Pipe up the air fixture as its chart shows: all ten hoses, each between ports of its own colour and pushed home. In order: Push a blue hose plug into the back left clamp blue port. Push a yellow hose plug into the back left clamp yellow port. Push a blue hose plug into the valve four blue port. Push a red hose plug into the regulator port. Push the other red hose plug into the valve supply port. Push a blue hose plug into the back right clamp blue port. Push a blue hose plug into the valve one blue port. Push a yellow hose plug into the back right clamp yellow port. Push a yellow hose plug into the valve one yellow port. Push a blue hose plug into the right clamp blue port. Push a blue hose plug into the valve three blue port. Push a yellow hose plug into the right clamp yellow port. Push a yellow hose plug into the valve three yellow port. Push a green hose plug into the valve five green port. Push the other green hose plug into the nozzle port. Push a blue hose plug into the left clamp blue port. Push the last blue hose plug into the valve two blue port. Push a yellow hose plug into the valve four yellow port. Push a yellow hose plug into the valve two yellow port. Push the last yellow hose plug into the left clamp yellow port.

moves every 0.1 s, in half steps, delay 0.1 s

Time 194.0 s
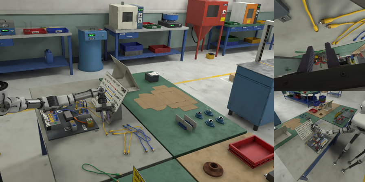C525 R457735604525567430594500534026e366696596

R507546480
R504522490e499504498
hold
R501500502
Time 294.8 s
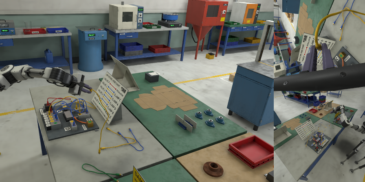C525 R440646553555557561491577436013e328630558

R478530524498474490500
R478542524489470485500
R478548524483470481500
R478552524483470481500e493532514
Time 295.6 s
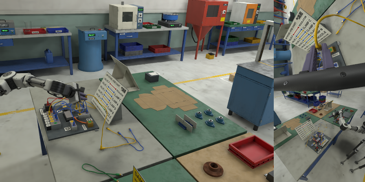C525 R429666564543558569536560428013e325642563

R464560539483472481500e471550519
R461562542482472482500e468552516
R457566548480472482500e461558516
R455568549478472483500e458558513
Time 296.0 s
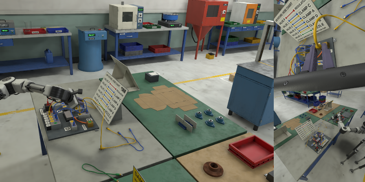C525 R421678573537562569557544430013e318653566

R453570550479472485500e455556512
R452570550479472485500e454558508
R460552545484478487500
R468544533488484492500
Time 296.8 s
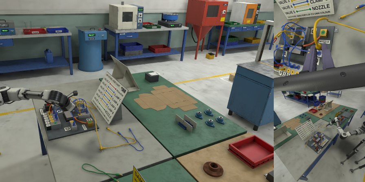C525 R411693584531568566574527438013e307667568

hold
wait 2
R479508507497496497500
R455518512491492495500
R434532523487488490500e433532500
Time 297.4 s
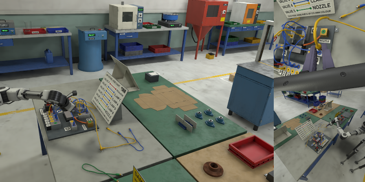C525 R405695585530570565576523440013e303669568

R425542529485484489500e422538495
R428558536483482490500e424548490
R439566541481480491500e436552486
R456578544483480490500e454556484
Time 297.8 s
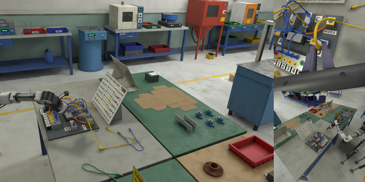C525 R393705591528574561584512447013e288678566

R472584548485480489500e470556484
R484588550485482491500e482554484
R492584553488486492500e491546484
R506570562e507530491
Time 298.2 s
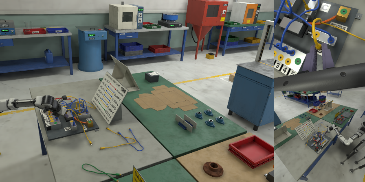C525 R389722602526579556590501457013e284688563

R522554569e525516498
R529530559500500500500e532504504
R523514545e528498504
R512502523
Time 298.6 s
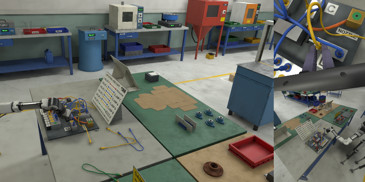C525 R393730613526579556591500458013e289690563

hold
hold
hold
hold
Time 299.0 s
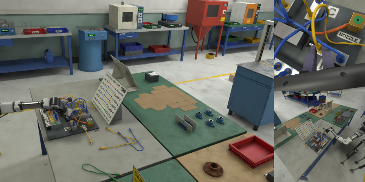C525 R393730614526579556591500458013e290690563

hold
R503508501
R503516501
R502520499
R500514500
R498512501
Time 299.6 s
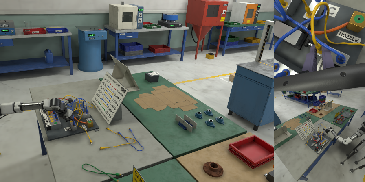C525 R394733614526579556591500458013e290692563

R499512503
R501514502
R501514502
R501516502
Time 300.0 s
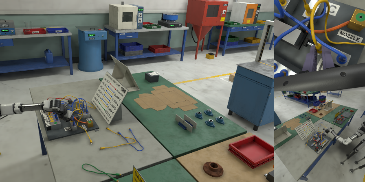C525 R393734615526578556591500458013e290693562

R501520502
R501522502
R501524502
R501520502
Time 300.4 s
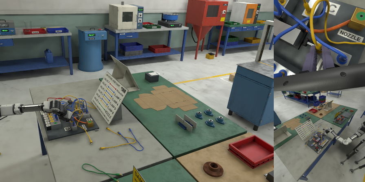C525 R393736615527578557591500458013e290694562

R501520502
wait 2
R501514502
R501508502e504492505
R501502502
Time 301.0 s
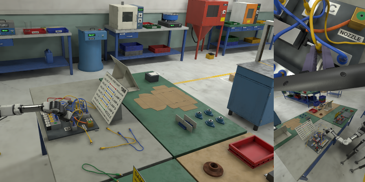C525 R393736615527578557591499458013e290693562

R503498501
hold
hold
R500496500
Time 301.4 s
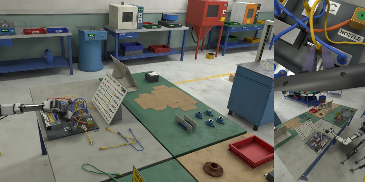C525 R393736615526579556591500458013e290692563

hold
hold
R500498500
R500500500500500500515
R500502500500500500510
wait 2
R499500498
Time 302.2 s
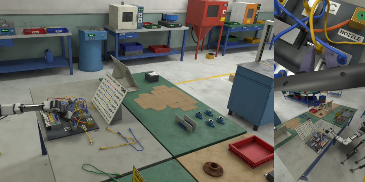C525 R394736615526579556591500458023e290693563

R497490493
R493476483
R489458474
R487448469e483480505
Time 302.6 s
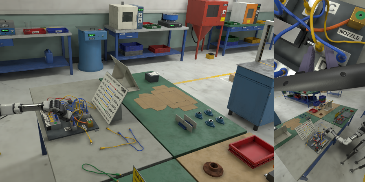C525 R392731612526579556591500458023e288692563

R485442469e483474507
R487442475e487474505
R492452482500500500500e493480505
R495468487e495486504
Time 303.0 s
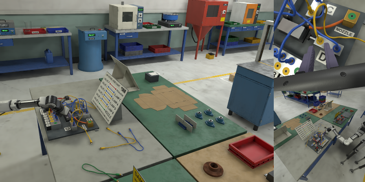C525 R390720606526579556591500458023e286687564

R497486493
hold
hold
hold
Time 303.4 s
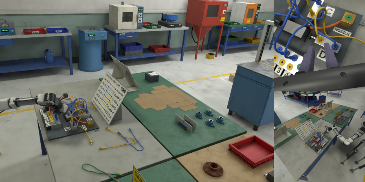C525 R390718606526579556591500458023e285686564

hold
hold
hold
R501500502
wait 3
R502494490496496495500
R508484482491492489504e500502496
R514476470485488480500e502508495
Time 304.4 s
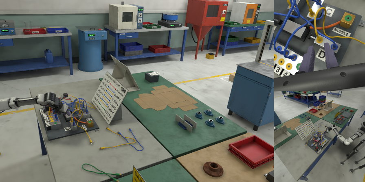C525 R390717604528579554592495460023e286686564

R517470463482484477500e504512494
R520472459479484474500e508522494
R523470460479484474505e510520494
R521476461477484475505
